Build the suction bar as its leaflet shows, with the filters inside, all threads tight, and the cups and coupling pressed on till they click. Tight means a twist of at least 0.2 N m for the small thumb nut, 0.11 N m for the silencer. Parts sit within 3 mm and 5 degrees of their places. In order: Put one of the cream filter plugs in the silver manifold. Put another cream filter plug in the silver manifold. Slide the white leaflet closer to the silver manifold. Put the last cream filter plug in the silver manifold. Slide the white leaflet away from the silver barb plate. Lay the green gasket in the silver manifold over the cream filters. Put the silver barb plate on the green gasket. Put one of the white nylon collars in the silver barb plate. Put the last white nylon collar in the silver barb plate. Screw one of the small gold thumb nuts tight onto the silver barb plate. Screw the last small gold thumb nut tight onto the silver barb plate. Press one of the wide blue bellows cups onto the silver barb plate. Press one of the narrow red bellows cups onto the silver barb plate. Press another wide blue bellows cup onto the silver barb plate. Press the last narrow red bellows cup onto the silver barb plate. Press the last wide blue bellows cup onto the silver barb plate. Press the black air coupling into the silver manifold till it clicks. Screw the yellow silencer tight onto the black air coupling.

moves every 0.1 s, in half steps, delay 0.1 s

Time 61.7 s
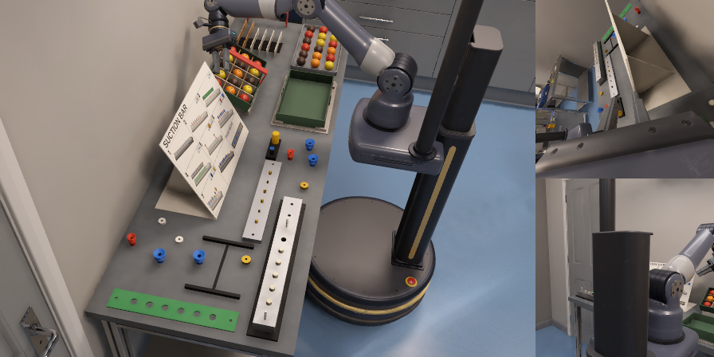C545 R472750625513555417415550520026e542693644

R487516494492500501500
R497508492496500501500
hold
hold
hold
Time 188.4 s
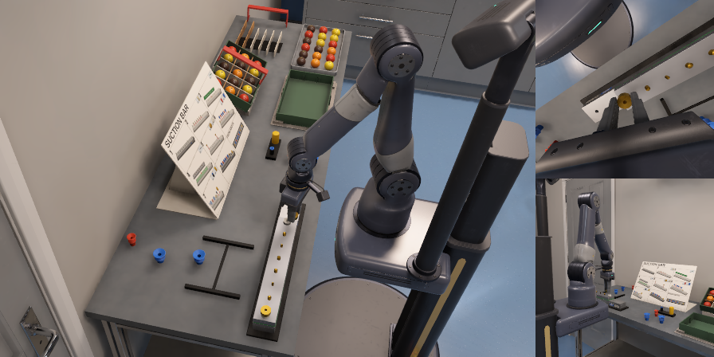C545 R531781497500600500456500410024e574651500

R483510509
R487516506
R494518503
R498516500
hold
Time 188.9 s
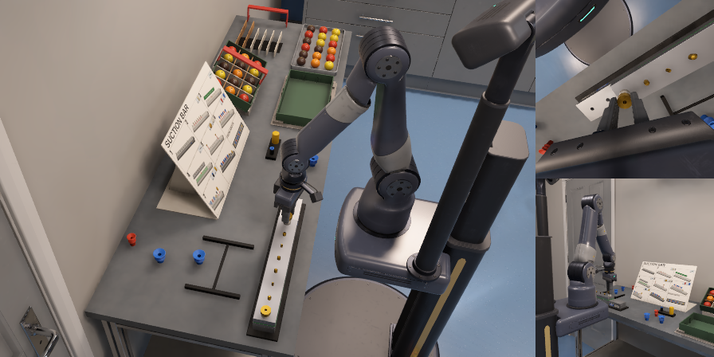C545 R527785498500600500456500410024e568652501

hold
R500502500500544500500
R500502500498588500500
R500502500498602502490
R500502500500604500500
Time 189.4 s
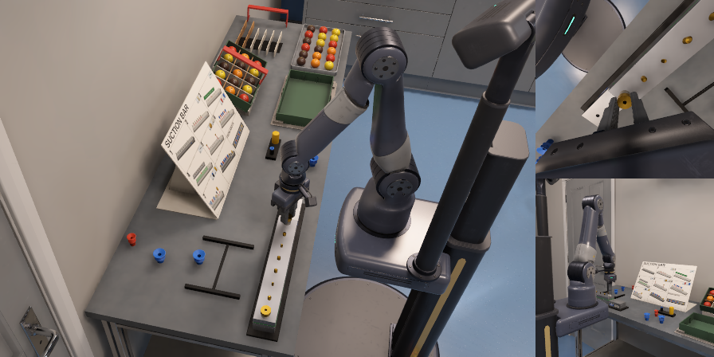C545 R527786498500600500430500429023e567652501

R500502500498606500500
R500502500498606502500
R500502500498606500500
R500502502498606500500
R500502502498606500500
